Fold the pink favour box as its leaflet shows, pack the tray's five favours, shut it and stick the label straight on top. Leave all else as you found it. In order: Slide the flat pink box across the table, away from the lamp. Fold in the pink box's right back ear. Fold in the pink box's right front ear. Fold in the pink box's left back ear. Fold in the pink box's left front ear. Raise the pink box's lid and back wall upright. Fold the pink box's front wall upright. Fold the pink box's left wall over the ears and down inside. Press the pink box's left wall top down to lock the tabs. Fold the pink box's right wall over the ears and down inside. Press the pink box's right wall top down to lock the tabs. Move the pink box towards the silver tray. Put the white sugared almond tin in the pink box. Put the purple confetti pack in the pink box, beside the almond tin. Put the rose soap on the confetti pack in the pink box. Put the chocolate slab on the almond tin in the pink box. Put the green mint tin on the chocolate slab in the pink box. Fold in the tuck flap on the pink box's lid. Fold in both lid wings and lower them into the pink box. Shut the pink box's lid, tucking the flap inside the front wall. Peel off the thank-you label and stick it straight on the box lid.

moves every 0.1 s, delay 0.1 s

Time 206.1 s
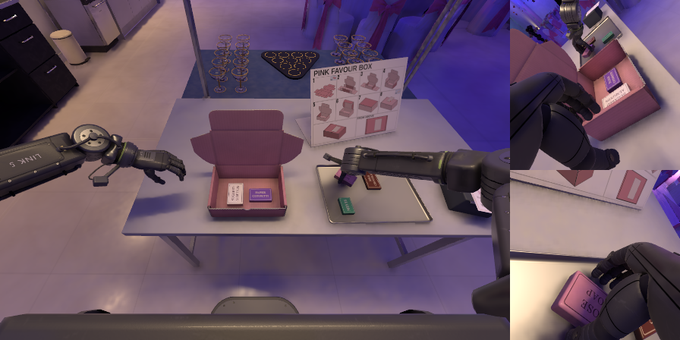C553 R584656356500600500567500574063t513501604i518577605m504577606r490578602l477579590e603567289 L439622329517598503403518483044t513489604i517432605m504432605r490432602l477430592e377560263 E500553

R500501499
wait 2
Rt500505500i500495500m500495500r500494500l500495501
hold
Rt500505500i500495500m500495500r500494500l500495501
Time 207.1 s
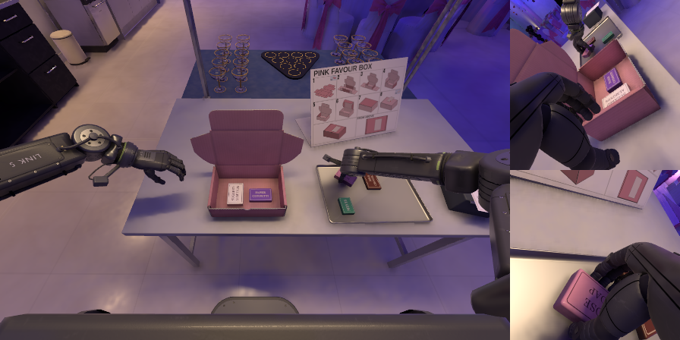C553 R584657356500600500567500574048t513509605i518569605m504569606r490569602l477569592e603567289 L439622329517598503403518483044t513489604i517432605m504432605r490432602l477430592e377560263 E500553

Rt500504500i500495500m500494500r500495500l500495500
Rt500499500i500495500m500494500r500495500l500495500
Rt500503500i500499500m500499499r500500501
Rt500512499i500497500m500499499r500500501
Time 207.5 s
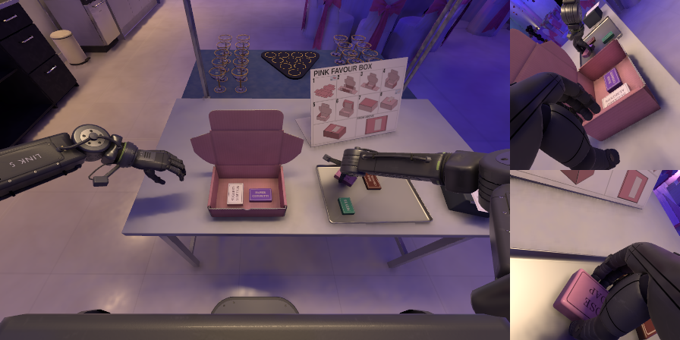C553 R584657356500600500567500574042t513509605i518564605m504564606r490564602l477563592e603567289 L439622329517598503403518483044t513489604i517432605m504432605r490432602l477430592e377560263 E500553

Rt500520497i500495499m500498499r500498500
Rt500521497i500492499m500496499
R500499499i500489498m500493498r500496499
R499498500
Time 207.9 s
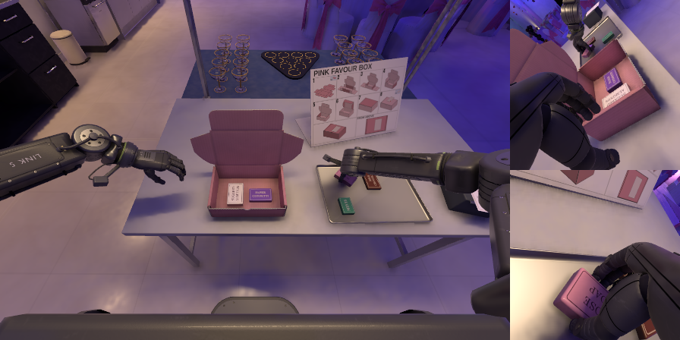C553 R584657356500600500567500574040t514512605i518565605m504565605r489564603l477563592e603567289 L439622329517598503403518483044t513489604i517432605m504432605r490432602l477430592e377560263 E500553

Rt499519496l501498500
R499497500m500494499
R500495499
R500491499
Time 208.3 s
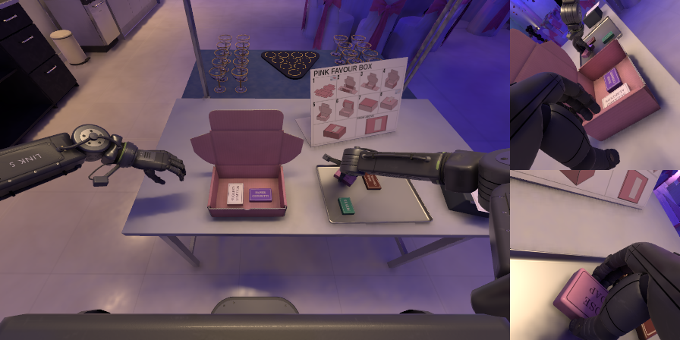C553 R583656357500600500567500574040t514511605i518564605m503564605r489563602l477562592e603567289 L439622329517598503403518483044t513489604i517432605m504432605r490432602l477430592e377560263 E500553

R500486499
R499479499
R499470499e506482498
R500462499e508479496
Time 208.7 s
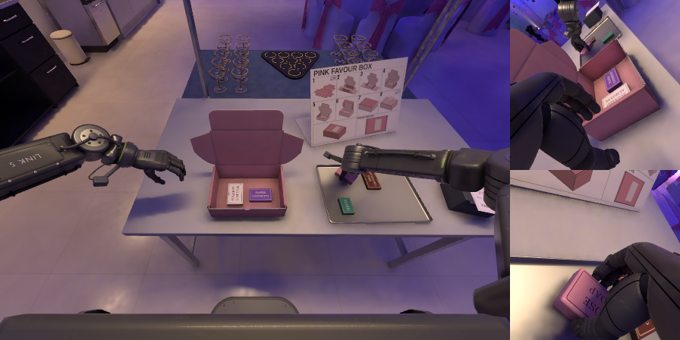C553 R583652357500600500567500574040t514511604i518564605m503564605r489563602l477562592e604565288 L439622329517598503403518483044t513489604i517432605m504432605r490432602l477430592e377560263 E500553

R501455499
R500452498
R500454497t498520496l500499500
R500464497
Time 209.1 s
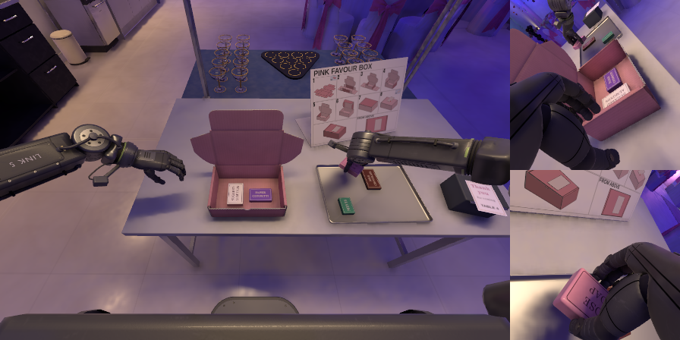C553 R583639356500600500567500574040t514511604i518564605m503564605r489563602l477562592e608558286 L439622329517598503403518483044t513489604i517432605m504432605r490432602l477430592e377560263 E500553

R500478498
hold
R500496499
hold
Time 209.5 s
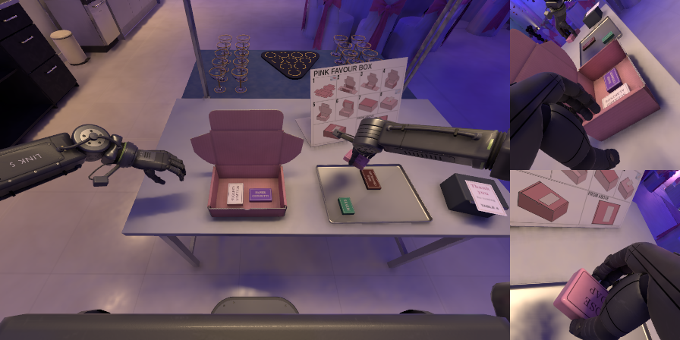C553 R583630356500600500567500574040t513511604i518564605m503564605r489563602l477562592e610555283 L439622329517598503403518483044t513489604i517432605m504432605r490432602l477430592e377560263 E500553

hold
hold
hold
R478500487500494500500e498497503
R456500475500487500500
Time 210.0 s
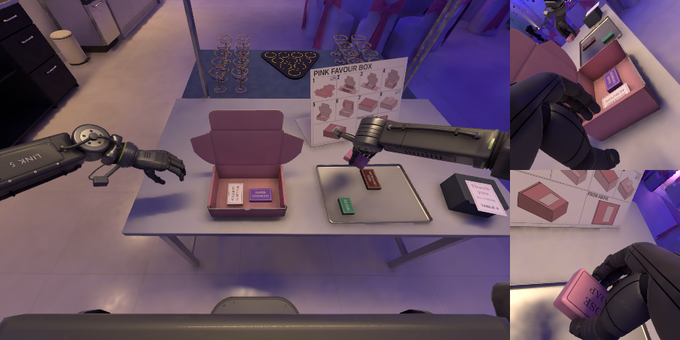C553 R583630356500600500567500574040t513511604i518564605m503564605r489563602l477562592e610554283 L439622329517598503403518483044t513489604i517432605m504432605r490432602l477430592e377560263 E500553

R437500464500482500500
R430500461500480500500
R429500462500479501500e484502516
R429500467499479501500e479500521
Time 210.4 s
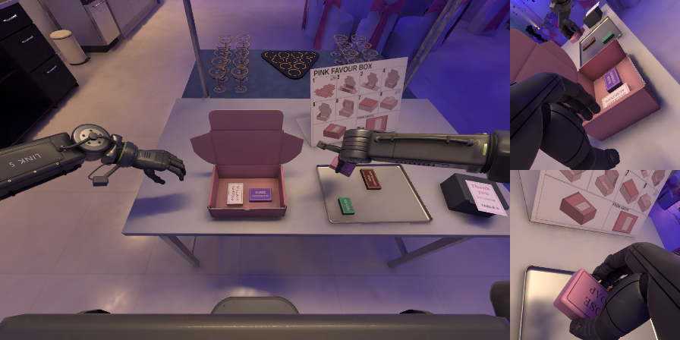C553 R564630345501600500551499586040t513511604i518564605m503564605r489563602l477562592e608554286 L439622329517598503403518483044t513489604i517432605m504432605r490432602l477430592e377560263 E500553

R429500475499480501500e471503526
R426501483499480500500t497520496e463504531
R424501490500480500500e452499535
R422500494500481501500e447493535
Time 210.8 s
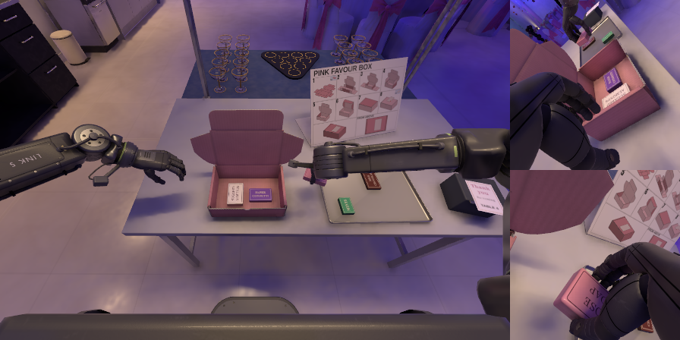C553 R540630338501600500530500595040t512511604i518564605m503564605r489563602l477562592e596555296 L439622329517598503403518483044t513489604i517432605m504432605r490432602l477430592e377560263 E500553

R424498496500481501500e444493531
R427499497500482501500e448498525
R437504498500484501500e454504519
R449511499500487501500t500520497e459510514
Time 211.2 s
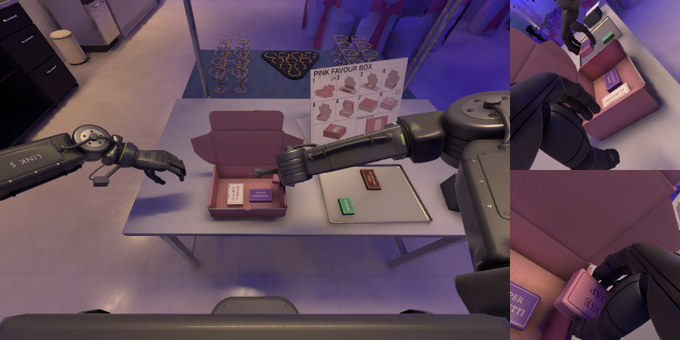C553 R518631337501600500512500599040t512511604i518564605m503564605r489564602l477562592e583554303 L439623329517598503403518483044t513489604i517432605m504432605r490432602l477430592e377560263 E500553

R466522499500491501500
R482530500
R494536500
R500537500
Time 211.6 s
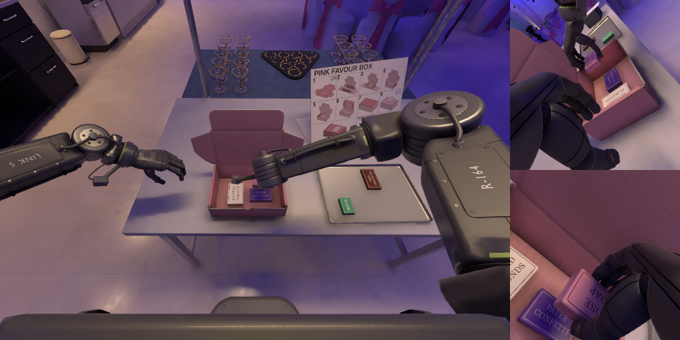C553 R504636337500600499500501600040t512511605i518564605m503564605r489564602l477562592e572558307 L439622329517598503403518483044t513489604i517432605m504432605r490432602l477430592e377560263 E500553

R503533500
R502527499
R502521498
R501516498
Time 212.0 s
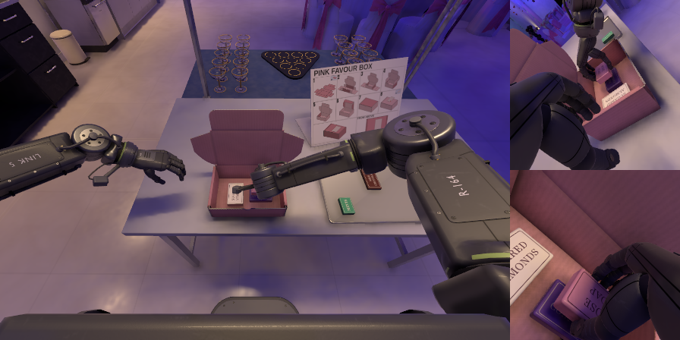C553 R504648337500600499499501600040t512511605i518564605m503564605r489564602l477562592e570566307 L439622329517598503403518483044t513489604i517432605m504432605r490432602l477430592e377560263 E500553

hold
hold
hold
R501500499
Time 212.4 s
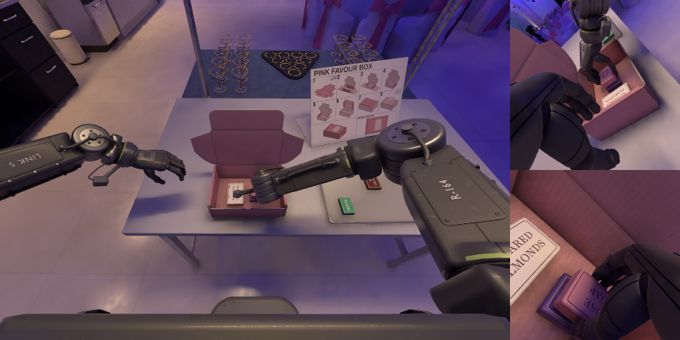C553 R504652337500600499499501600040t512511605i518564605m503564605r489564602l477562592e569569306 L439622329517598503403518483044t513489604i517432605m504432605r490432602l477430592e377560263 E500553

hold
hold
R501499499
Rt501520496i499491498r501498500
R502498499
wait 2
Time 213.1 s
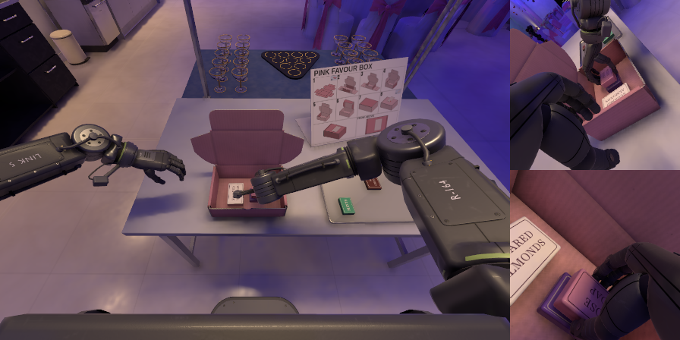C553 R504652337500600500499500600040t513511605i517564605m503564605r490564603l477562592e569569306 L439622329517598503403518483044t513489604i517432605m504432605r490432602l477430592e377560263 E500553

hold
R502499499t500515498i500492499m501496499l500499500
R502497499t500505500i500497500m500499500r500499500
R501491500t500499500i500501500m500501500r500501500l500501500
R500483500t500499500i500501500m500501500r500502500l500502500
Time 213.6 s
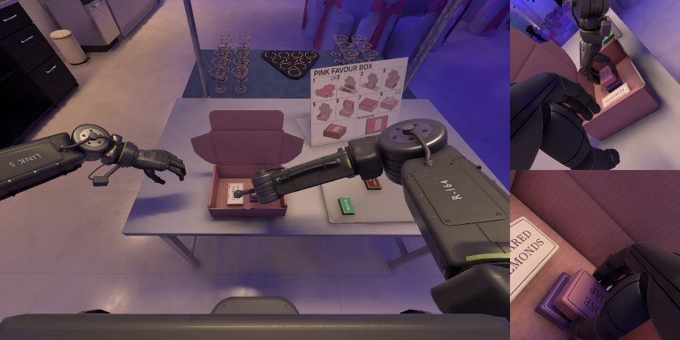C553 R504651337500600500499500600041t513510605i517565605m503564606r490564603l476562592e570568306 L439622329517598503403518483044t513489604i517432605m504432605r490432602l477430592e377560263 E500553

R500467500t500499500i500502500m500502500r500503500l500503500
R502453500500501500500t500498500i500502500m500503500r500503500l500503500
R512448500500505500500t500495500i500506500m500507500r500507500l500507500e514466500
R525453499501510500500t500494500i500508500m500509500r500509500l500512499e518462498
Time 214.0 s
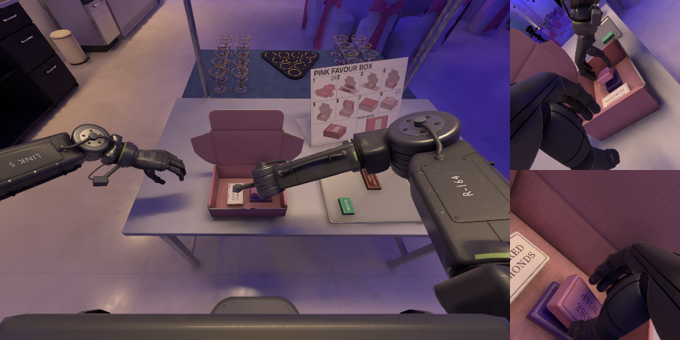C553 R504641337500600500500500600046t513508605i517567605m503567606r490567603l476565592e573561306 L439622329517598503403518483044t513489604i517432605m504432605r490432602l477430592e377560263 E500553

R548468499501520500500e526462493
R568482498501528501500r500504499e533467488
R581492497501534501500t499500500e537474484
R587498497501537501500e539477481
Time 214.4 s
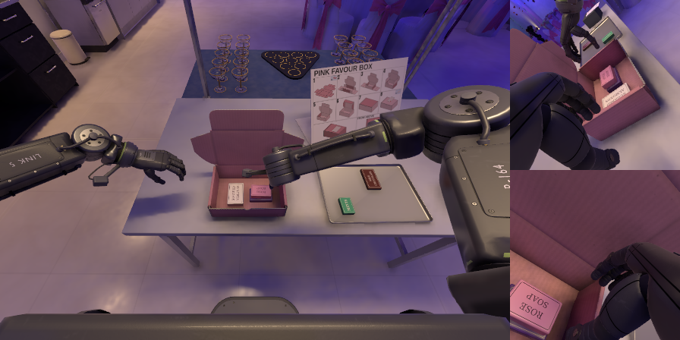C553 R517631338499600501518499598059t513503605i517574605m503575606r490575603l476576591e580552305 L439623329518598503403518483044t513489604i517432605m504432605r490432602l477430592e377560263 E500553

R589500500501538501500e539487478
R589500504500538501500e540494475
R587502510501538501500e536500476
R586504516501538500500e531504478
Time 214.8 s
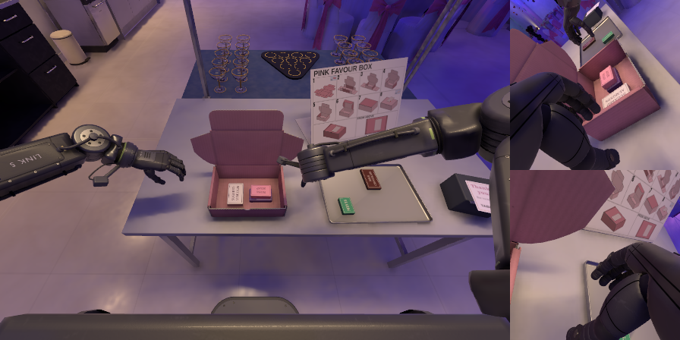C553 R548630338498600503560499580058t512504605i517574605m503575606r490576602l476577591e597547295 L439622329517598503403518483044t513489604i517432605m504432605r490432602l477430592e377560263 E500553

R585507521501538500500e525507481
R585509524501538500500e518510486
R584508525501538501500e512509490
R584506525501538501500e507509494
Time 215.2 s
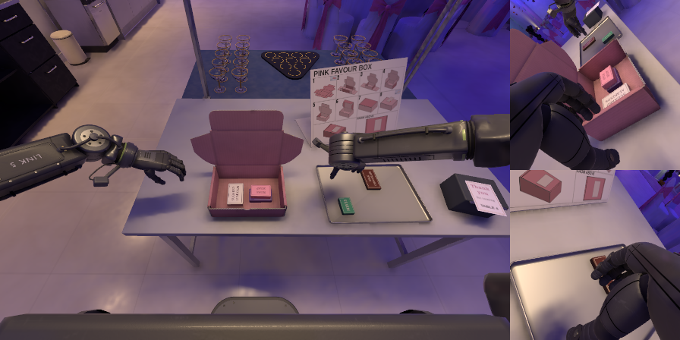C553 R575633346498600504588500548058t512504605i517574605m503575606r490576602l476577591e604549290 L439623329517598503403518483044t513489604i517432605m504432605r490432602l477430592e377560263 E500553

R585505524502538500500e502512499
R581505522502536500500e498514503
R560504515502526500500
hold
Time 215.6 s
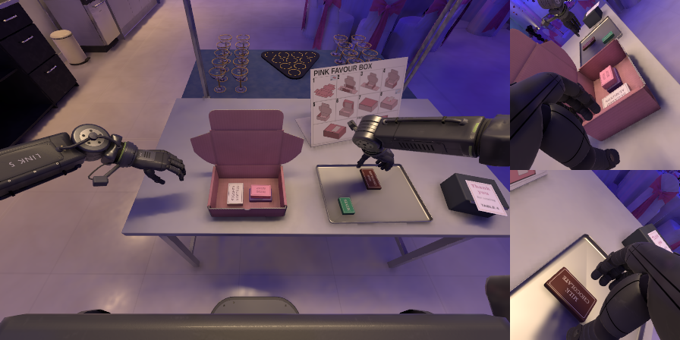C553 R601635354499600506600501508058t512504605i517574605m503575606r490576602l476577591e604553289 L439622329517598503403518483044t513489604i517432605m504432605r490432602l477430592e377560263 E500553

R514500502501506499500
R504499500
hold
hold
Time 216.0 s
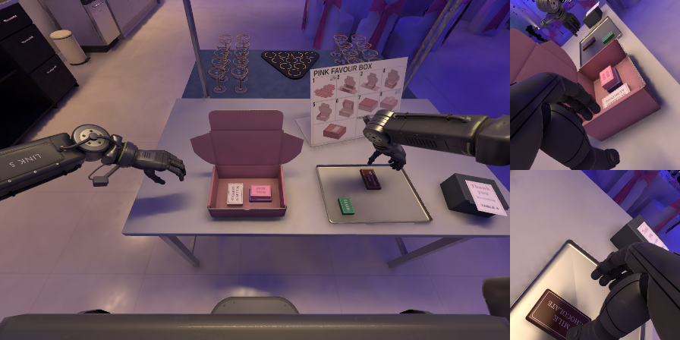C553 R607635355500600507600500500058t512504605i517574605m503575606r490576602l476577591e604553290 L439622329517598503403518483044t513489604i517432605m504432605r490432602l477430592e377560263 E500553

R501511500t500495500i500505500m500504500r500504500l500504499
R502523500500501500500
R503532499
R503534498
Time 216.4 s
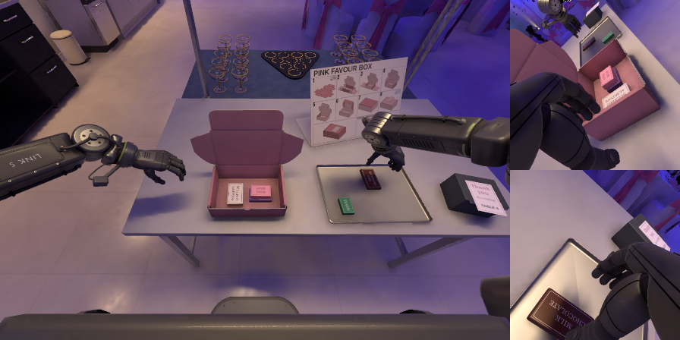C553 R607639356500600507600500499067t512499605i517579605m503579606r490579602l476580590e602557291 L439622329517598503403518483044t513489604i517432605m504432605r490432602l477430592e377560263 E500553

R503531498
R502526498
R501521498
R500518498
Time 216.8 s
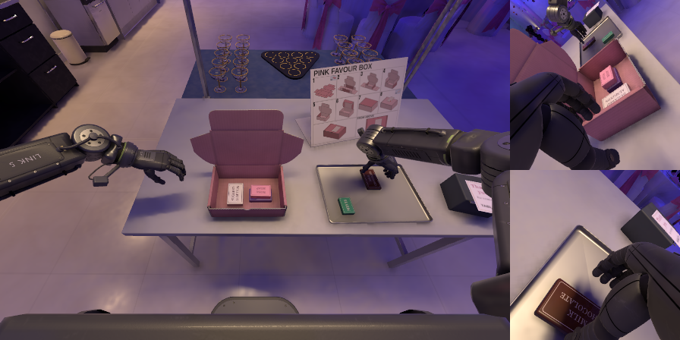C553 R608650355500600506600500499068t512499605i517579605m503579606r490580602l476581590e600563292 L439622329517598503403518483044t513489604i517432605m504432605r490432602l477430592e377560263 E500553

R500516498
R500514499e491509505
R500510499
hold
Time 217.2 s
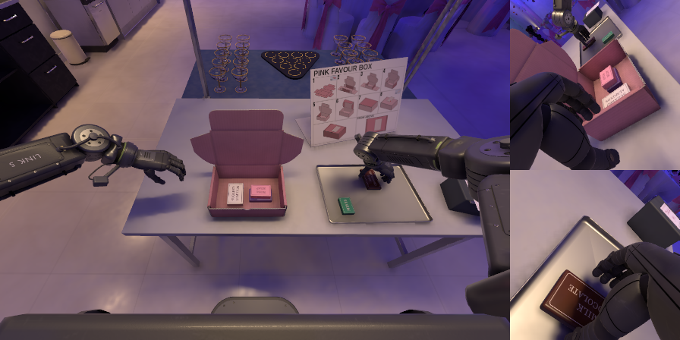C553 R608655355500600507600500499068t512499605i517579605m503579606r490580602l476581590e598566293 L439623329517598503403518483044t513489604i517432605m504432605r490432602l477430592e377560263 E500553

hold
hold
hold
Rt500504500i500495500m500496500r500494500l501496502
hold
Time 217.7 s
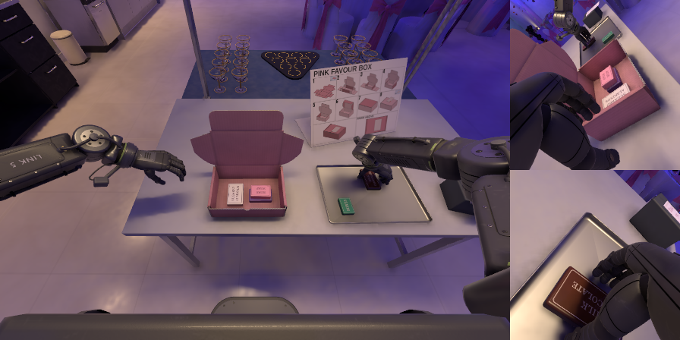C553 R608656355500600507600500499066t512499605i517578605m503578606r490578602l476580590e597566294 L439623329517598503403518483044t513489604i517432605m504432605r490432602l477430592e377560263 E500553

Rt500504500i500495500m500496500r500495500
Rt500504500i500495500m500495500r500495500l500495501
Ri500495500m500495500r500495500l500493501
Rt500504500i500495500m500495500r500495500
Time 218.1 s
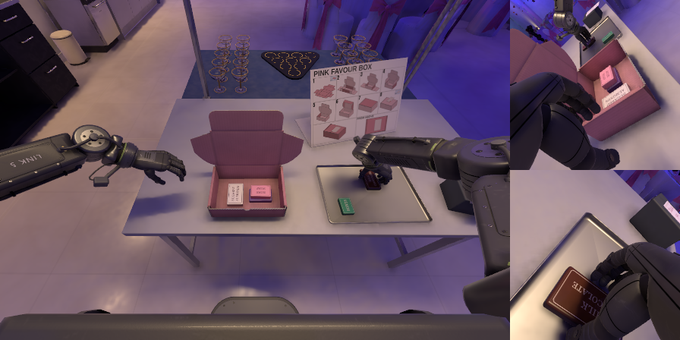C553 R608656355500600507600500499054t513505605i517571605m503572606r490571602l477572592e597566294 L439623329517598503403518483044t513489604i517432605m504432605r490432602l477430592e377560263 E500553

Rt500503500i501495500m500495500r500495500l500496500
Rt500504500i501495500m500495500r500495500l500497500
Ri500495500m500494500r500495500l500496500
Rt500499500i499500500m500494500r500501500l500496500
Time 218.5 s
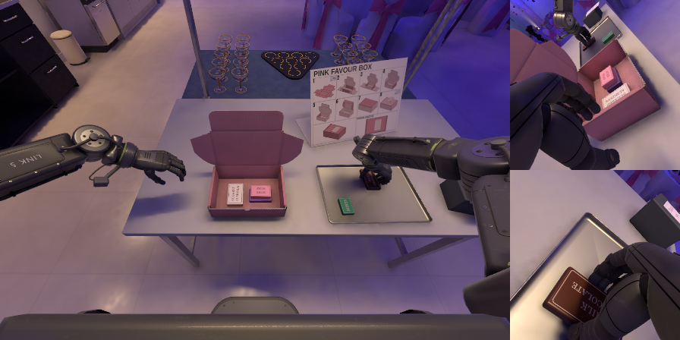C553 R608656355500600507600500499047t513506605i518566605m503567606r490566602l477567592e597566294 L439623329517598503403518483044t513489604i517432605m504432605r490432602l477430592e377560263 E500553

Rt500503500i500499500m500499499r499500500l500495500
R500499500t500511500i500496500m500499499r500499500
R500498500t501519498i500492499m500497499
Rt501520498i500490499m500495499r500498500
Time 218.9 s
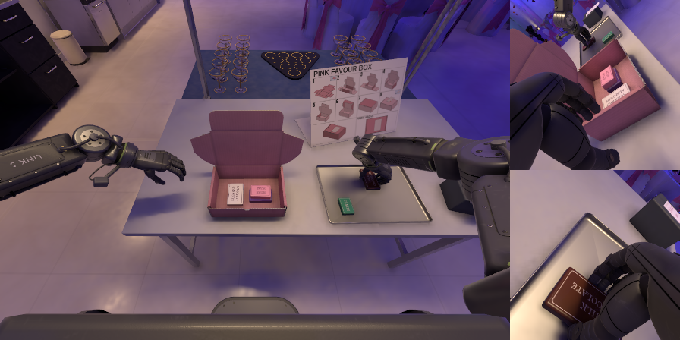C553 R608656355500600507600500499046t513508605i518566606m503566605r490566602l477562592e597566294 L439623329517598503403518483044t513489604i517432605m504432605r490432602l477430592e377560263 E500553

R500497499i500489498m500493498r500497500l500499500
R500495498i500488498l500498500
R500491498
R500485499t500519497m500494499
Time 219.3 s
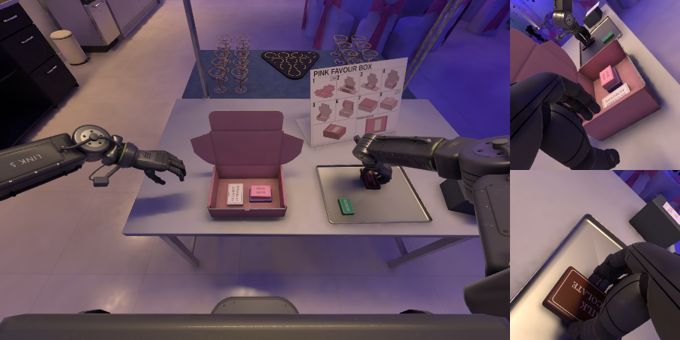C553 R608655355500600507600500499045t513508605i518565605m503566605r489566602l477561592e598566293 L439623329517598503403518483044t513489604i517432605m504432605r490432602l477430592e377560263 E500553

R500478499500501500500
R500470499
R500463498
R501458498e511474493
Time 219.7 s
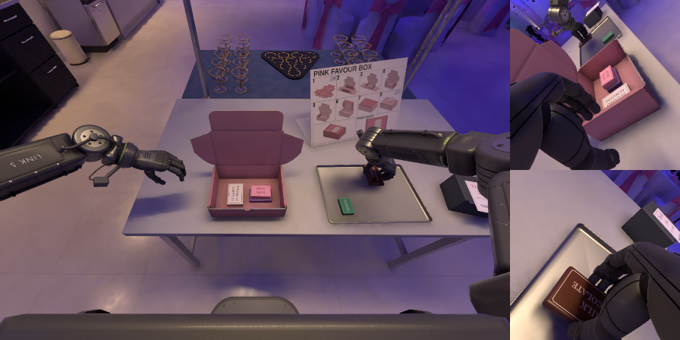C553 R608646355500600507600500498045t513508605i518565605m503566605r489566602l477561592e601561292 L439623329517598503403518483044t513489604i517432605m504432605r490432602l477430592e377560263 E500553

R501456498
R500456499
R499464499
R499477499
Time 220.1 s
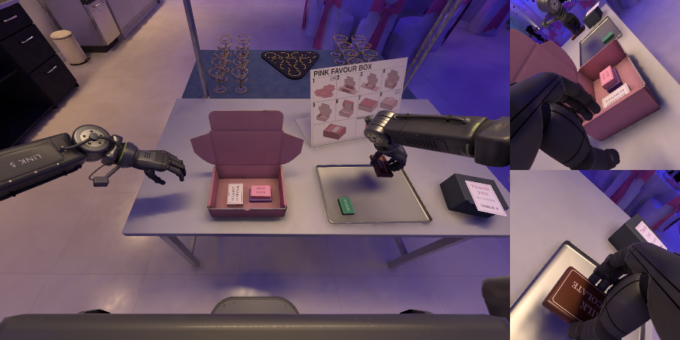C553 R608634355500600507600500498045t513508605i518565605m503566605r489566602l477561592e604554289 L439623329517598503403518483044t513489604i517432605m504432605r490432602l477430592e377560263 E500553

hold
hold
hold
hold
hold
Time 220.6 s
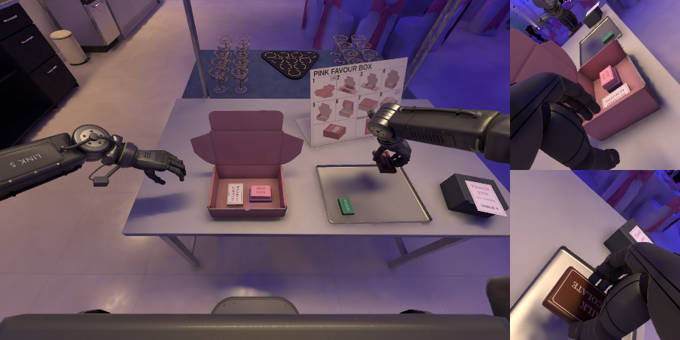C553 R608630355500600507600500498045t513508605i518565605m503566605r489566602l477561592e605551288 L439623329517598503403518483044t513489604i517432605m504432605r490432602l477430592e377560263 E500553

hold
R499499499
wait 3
R473498491500490500500t499519497m501494499r500497499
R447498483500481500500e501490498
R428498475500473500500e500489499
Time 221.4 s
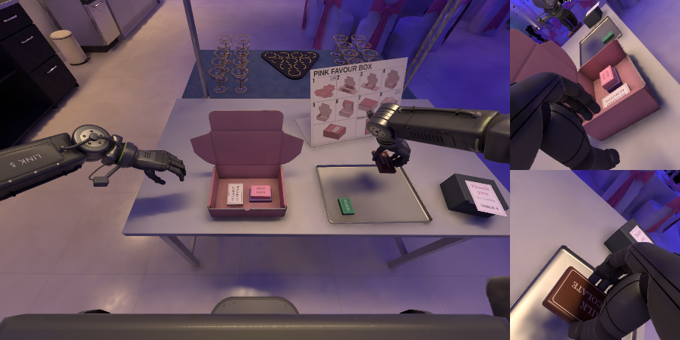C553 R604630354500600507600500503045t513508604i518565605m504566605r489566602l477561592e606550288 L439623329517598503403518483044t513489604i517432605m504432605r490432602l477430592e376560263 E500553

R423499472500471500500e496490503
R420500471500470501500e491494508
R419501472500470501500e481490516
R419501473500470501500e475488520
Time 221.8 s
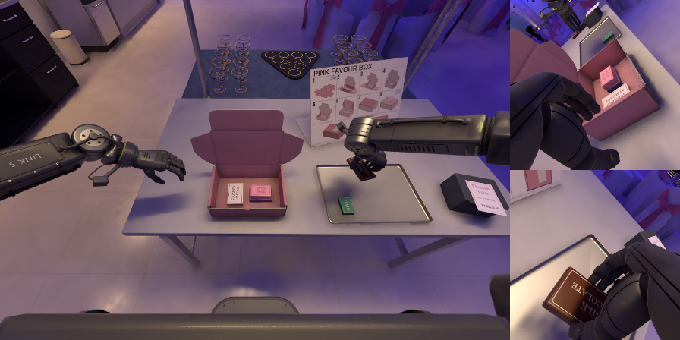C553 R579630346498600507594499535045t512508604i518565605m504566605r489566602l477561592e603547290 L439623329517598503403518483044t513489604i517432605m504432605r490432602l477430592e377560263 E500553

R420500474499470501500e469490523
R421498479499471501500e465493524
R422497484499471501500e456487526
R422496491500472501500e448487527
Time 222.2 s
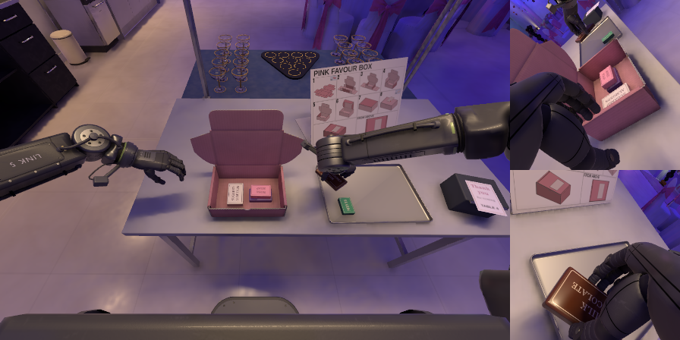C553 R556630339496600506580500560045t512508604i518565605m504566605r489566602l477561592e596544296 L439623329517598503403518483044t513489604i517432605m504432605r490432602l477430592e377560263 E500553

R422497496500472500500e446491525
R421497499500472500500e449496521
R421498499500472501500e451502517
R424500499500473501500e453503514
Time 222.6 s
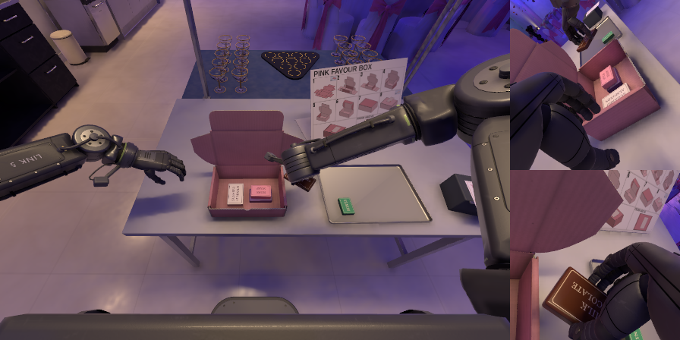C553 R527629337495600504553499585045t512508604i518565605m504566605r489566602l477561592e575541305 L439623329517598503403518483044t513489604i517432605m504432605r490432602l477430592e377561263 E500553

R427501498500473501500t501520498e456507511
R427501497500473501500e459511509
R426501496500473501500e458512507
R429503497500474501500e459514505
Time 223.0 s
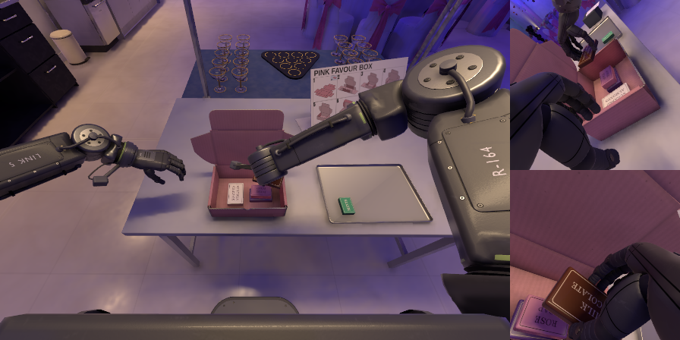C553 R506629337494600502529500596045t512508604i518565605m504566605r489566602l477561592e564543308 L439622329517598503403518483044t513489604i517432605m504432605r490432602l477430592e377560263 E500553

R436507497500477501500e466524504
R454518498500484501500e476532502 Le501500502
R473529500500490501500e484540501
R488538501e492543499
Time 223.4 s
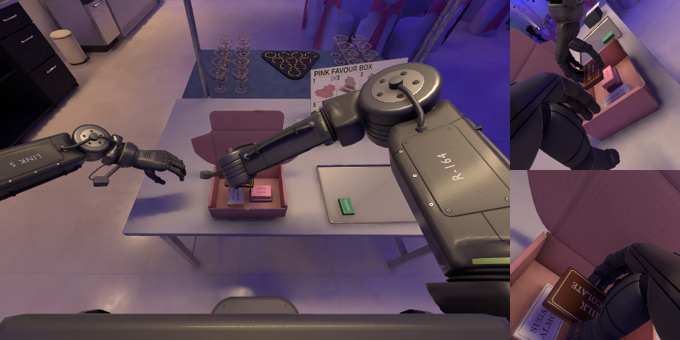C553 R483633336494600499502501600045t513508605i518565605m504566605r489566602l477561592e551553310 L439623329517598503403518483044t513489604i517432605m504432605r490432602l477430592e377561263 E500553

R496540500501498501500e499546497
R500535500e500539496
R502530499
R502522500
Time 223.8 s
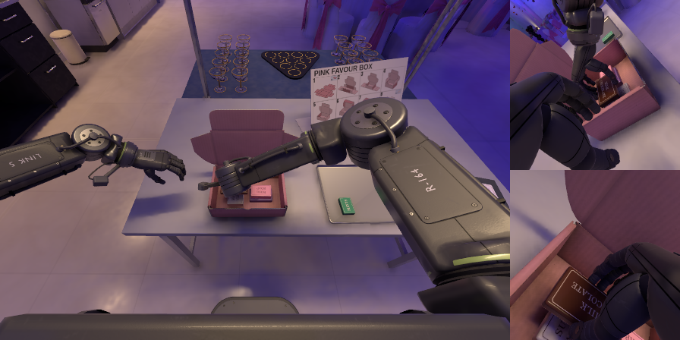C553 R481644337494600499499501600045t513508605i518565605m504566605r489566602l477561592e550563309 L439622329517598503403518483044t513489604i517432605m504432605r490432602l477430592e377560263 E500553

R502517500e501520496
R501510500
hold
hold
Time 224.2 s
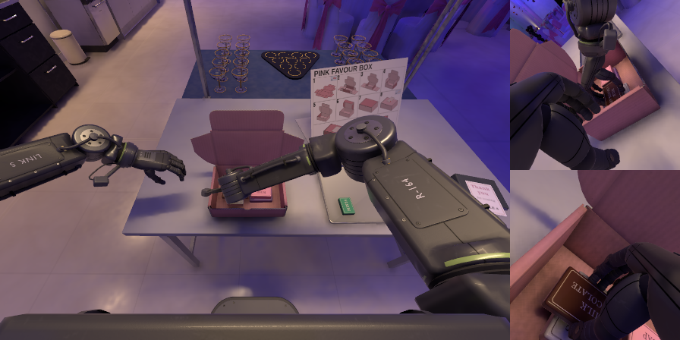C553 R481651337493600500499500600045t513508605i518565605m504566605r489566602l477561592e551570308 L439623329517598503403518483044t513489604i517432605m504432605r490432602l477430592e377560263 E500553

hold
Rt502520497i499489498r501497500
hold
hold
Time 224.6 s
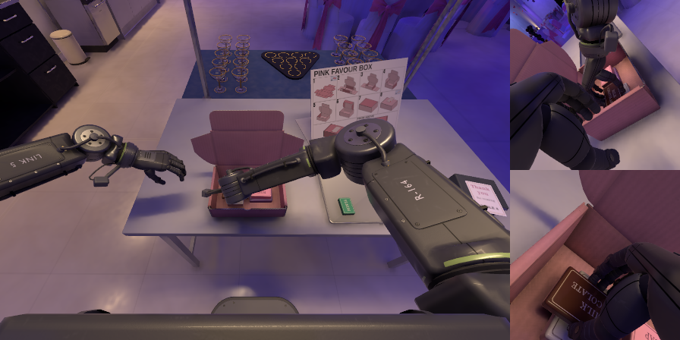C553 R481651337493600500499500600045t514508605i517565605m504565605r490565602l477561592e551570308 L439623329517598503403518483044t513489604i517432605m504432605r490432602l477430592e377560263 E500553

R502500499
hold
hold
R501499499
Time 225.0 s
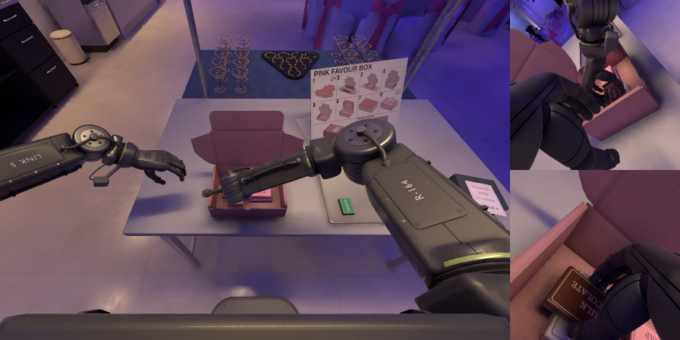C553 R481652337493600500499500600045t514508604i517565605m504565605r490565602l477561592e551571308 L439623329517598503403518483044t513489604i517432605m504432605r490432602l477430592e377560263 E500553

hold
Rt499519497
Rt499515499i500492499m500496500r500498500
R501498499t500505500i500497500m500499500r500499500
R501496498t501500500i500501500m500501500r500501500l500501500
R500491498t501499500i500501500l500502500
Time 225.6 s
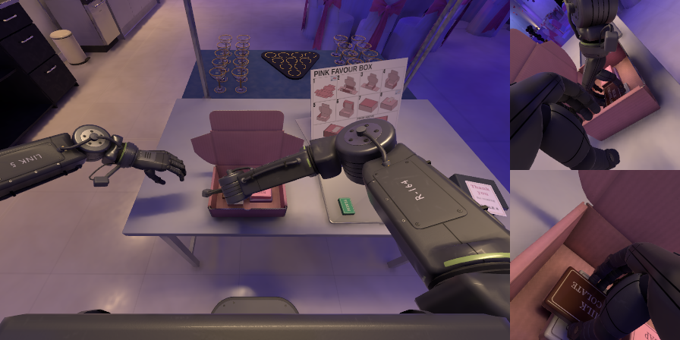C553 R481651337493600500499500600046t514507605i517566605m504566606r490565602l477561592e551570308 L439623329517598503403518483044t513489604i517432605m504432605r490432602l477430592e377560263 E500553

R500483498t500499500i500502500m500502500r500502500l500503500
R500466498t500498500i500502500m500503500r500503500l500503500
R503452498t500495500i500507500m500507500r500508500l500507500e510469505
R516450497t499494500i500510500m500510500r500511500l500513499e521466504
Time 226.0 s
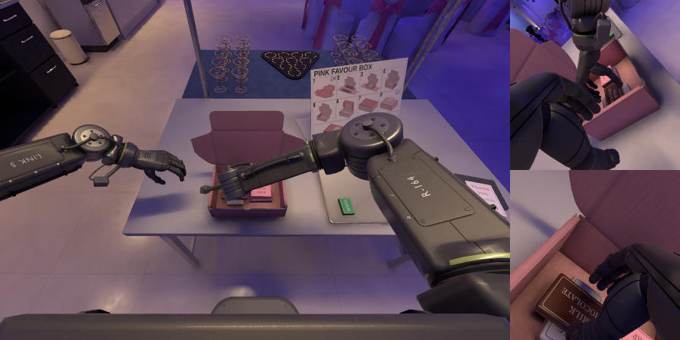C553 R481644337493600500499500600051t514505605i517568605m504569606r490568602l477564592e552568308 L439623329517598503403518483044t513489604i517432605m504432605r490432602l477430592e377560263 E500553

R534458495500500499500t499496500l500512499e536468501
R557475494t499499500e551475496
R574491493499499498500r500501500l500503499e566483489
R584501492499499498500l500502499e573488482
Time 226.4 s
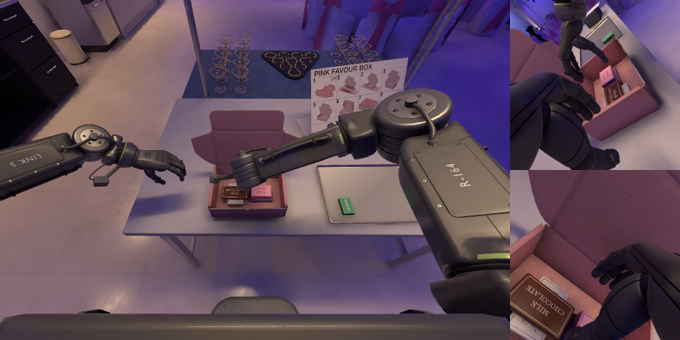C553 R496632335494600501499499600065t513500605i518578606m504578606r490578602l477577591e568556308 L439623329518598503403518483044t513489604i517432605m504432605r490432602l477430592e377560263 E500553

R588505490499499498500e574490475
R589504487500499498500e574489467
R588503485e577497457
R589503484499500498500e578508444
